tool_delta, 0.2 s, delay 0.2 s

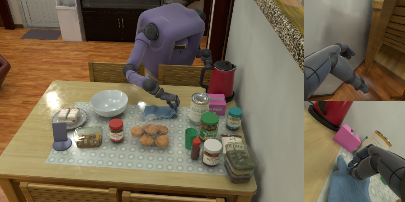R 131 1000 1322, 31 94 -10, 91 -33 -25, 0, tips 16 29 106, 26 44 107, 7 44 107. L 416 1129 1837, -41 84 -35, -84 -20 50, 83, tips 17 11 104, 26 -92 107, 7 -92 107. Camera 1794, 0 59 81, 100 0 0

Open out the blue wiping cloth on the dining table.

R508514505500500500500t505528488i500481488m500489495 L500500500
